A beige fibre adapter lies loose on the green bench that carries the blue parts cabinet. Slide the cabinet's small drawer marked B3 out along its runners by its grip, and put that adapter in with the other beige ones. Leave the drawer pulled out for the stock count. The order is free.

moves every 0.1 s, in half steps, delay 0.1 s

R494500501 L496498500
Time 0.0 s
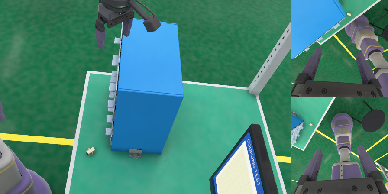C551 R451600308500600500429500430068e399575301 L497619387500600500429500430068e468595430

L494514501497494494500
L492540501493486483500
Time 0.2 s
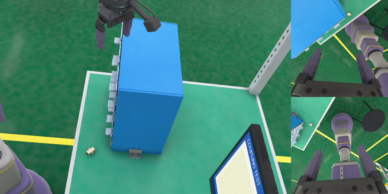C551 R451600308500600500428500430068e399575301 L497621387502600499430501429068e467594432

R494498501 L490556503492482475500
L490560503488480473497
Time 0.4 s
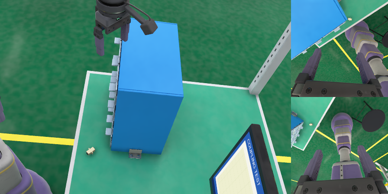C551 R451600308500600500428500430068e399575301 L497626387508600498434504425068e465593434

L490560503488480473500
L490560501488478473500
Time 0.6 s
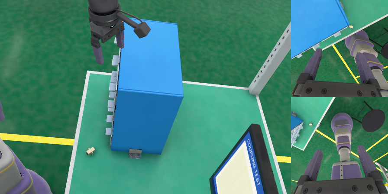C551 R451600308500600500429500430068e399575301 L496633388519598494441507420065e461590439

L488560501488478473500
L486558503488480473495
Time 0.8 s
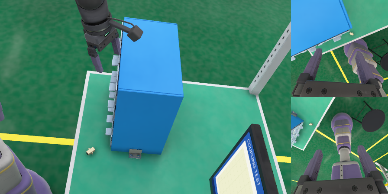C551 R451600308500600500429500430068e399575301 L495640388530595492449510415065e458587442

L484556503488480473500
L484558503488480473500
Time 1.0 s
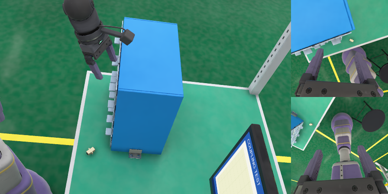C551 R451600308500600500429500430068e399575301 L494648388543590491459511410060e457586443

L486558505488478473500
L487556507488478473496
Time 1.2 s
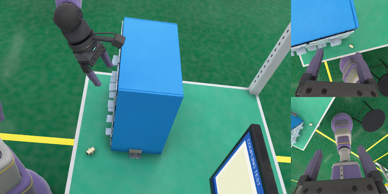C551 R451600308500600500429500430068e399575301 L493654389550586491465511407060e458587442

L490556505488480473500
L490556503488480473500
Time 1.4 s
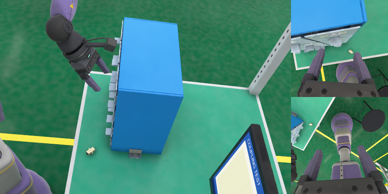C551 R451600308500600500429500430068e399575301 L492662389562578492476509403056e461593440

L488556505488478473500
L487556507488478473496
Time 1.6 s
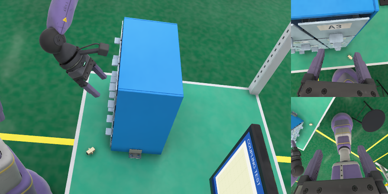C551 R451600308500600500429500430068e399575301 L491667390568573493483507402056e462597438

L488554505488480473500
L490550505490482475500
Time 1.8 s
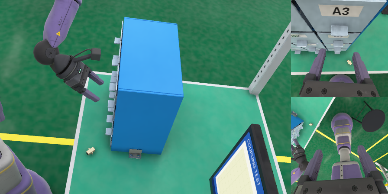C551 R451600308500600500429500430068e399575301 L490675390578563497493503400052e464609433

L492534503493486483500
hold
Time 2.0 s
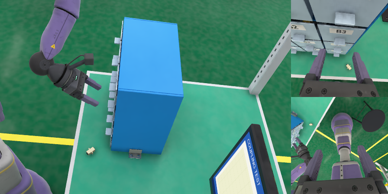C551 R451600308500600500429500430068e399575301 L489679391581558499498501400052e464613432

hold
L498498502
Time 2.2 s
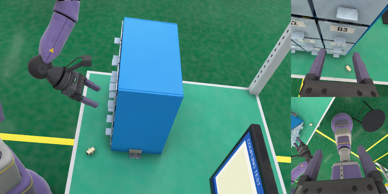C551 R451600308500600500429500430068e399575301 L489680391582557500500500400052e463615431

hold
L500500500500500500496
